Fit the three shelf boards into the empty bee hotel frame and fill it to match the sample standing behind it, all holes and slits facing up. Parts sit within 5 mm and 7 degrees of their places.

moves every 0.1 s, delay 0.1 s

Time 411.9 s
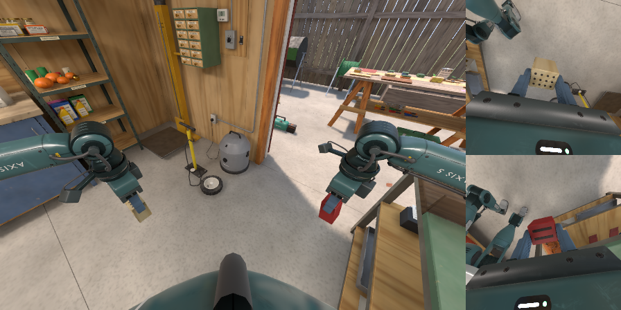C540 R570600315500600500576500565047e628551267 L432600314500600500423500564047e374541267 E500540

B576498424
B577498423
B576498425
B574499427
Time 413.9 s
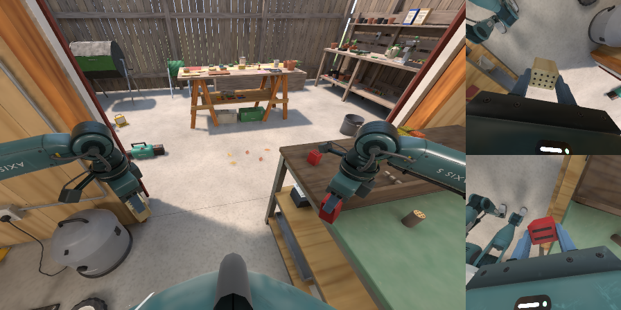C540 R569600315500600500576500565047e627551267 L432600314500600500423500564047e374541267 E500540

B514500486
B508500492
hold
hold
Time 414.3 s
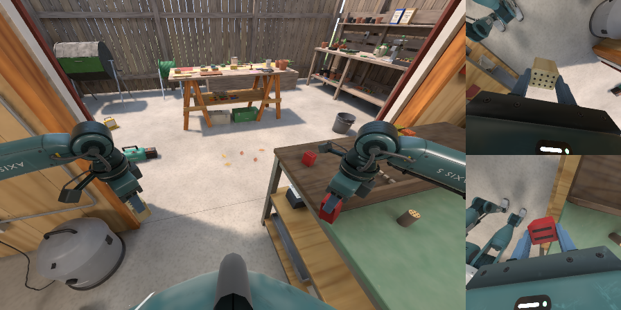C540 R569601315500600500576500565047e627551267 L432600314500600500423500564047e374541267 E500540

hold
hold
hold
B501500500
B505500501
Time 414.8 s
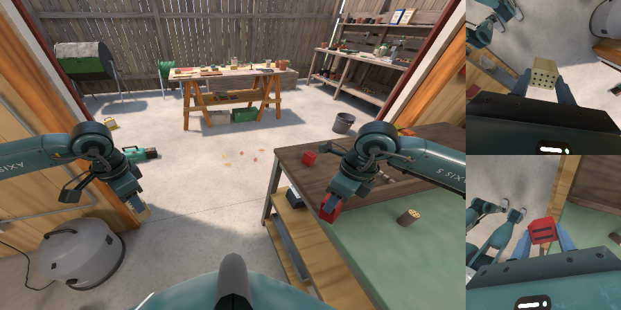C540 R569600315500600500576500565047e627551267 L432600314500600500423500564047e374541267 E500540

B512500503
B520501504
B527501505
B534502507
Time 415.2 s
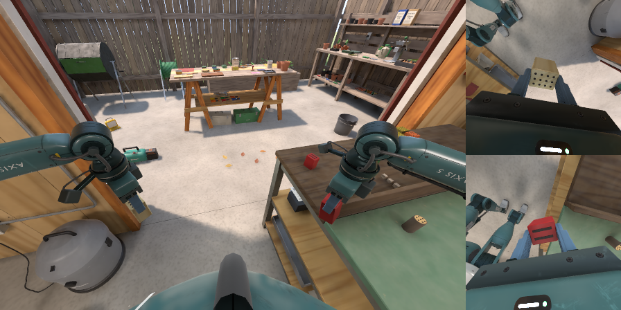C540 R569600315500600500576500565047e627551267 L432600314500600501423500564047e374541267 E500540

B540502509
B546502510
B550502510
B556502511
